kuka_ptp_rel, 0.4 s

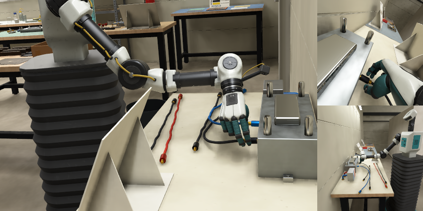R joints 34 13 56 -28 -88 107, 531 -465 54, 21 -7 -97, -34 -94 0, 25, tips 15 27 124, 24 67 125, 7 67 125, -10 40 66, -21 39 60. Torso joints 447. Base. Camera 298 -1586 521, -1 96 -29, 100 -2 -9

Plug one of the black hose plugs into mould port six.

GRIP(15.1)
SET_thumb({thumb_x 0.2, thumb_y 3.6, thumb_z 0.0})
SET_index({index_x 0.0, index_y -4.4, index_z 0.0})
SET_middle({middle_x 0.0, middle_y -4.8, middle_z 0.1})
